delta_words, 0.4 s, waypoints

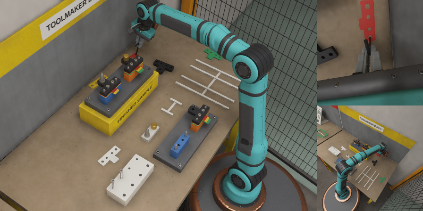R -16 1213 1434, -16 98 10, -83 -19 53, 6. Camera 1292, 5 76 65, 100 -7 0

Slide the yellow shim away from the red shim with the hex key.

R right 36 down 1 away 43 tipaway 0 close 5
